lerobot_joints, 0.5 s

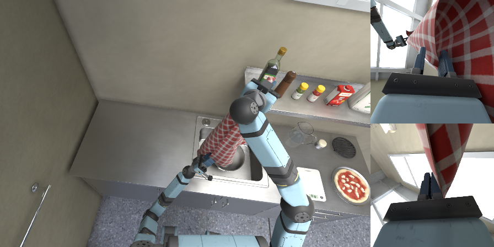R joints 149 -5 -95 38 -125 99 -126, 579 -66 1780, 80 -58 -16, 59 81 0, 2. L joints 27 4 -29 114 138 -17 -60, 536 15 1232, 29 -59 76, 91 -7 -40, 30. Torso joints 287. Camera 91 201 2255, 53 -2 -85, 11 -99 9
{"right_j1.pos": 148.8, "right_j2.pos": -5.3, "right_j3.pos": -94.8, "right_j4.pos": 38.4, "right_j5.pos": -124.8, "right_j6.pos": 99.1, "right_j7.pos": -125.7, "right_grip.pos": 2, "left_j1.pos": 26.7, "left_j2.pos": 4.2, "left_j3.pos": -28.7, "left_j4.pos": 114.3, "left_j5.pos": 137.9, "left_j6.pos": -16.8, "left_j7.pos": -60.3, "left_grip.pos": 31, "t1.pos": 286.8}

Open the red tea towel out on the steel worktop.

{"right_j1.pos": 148.8, "right_j2.pos": -5.3, "right_j3.pos": -94.8, "right_j4.pos": 38.4, "right_j5.pos": -124.8, "right_j6.pos": 99.2, "right_j7.pos": -125.7, "right_grip.pos": 0, "left_j1.pos": 27.8, "left_j2.pos": 4.3, "left_j3.pos": -28.7, "left_j4.pos": 113.8, "left_j5.pos": 137.8, "left_j6.pos": -16.3, "left_j7.pos": -59.7, "left_grip.pos": 0, "t1.pos": 286.8}
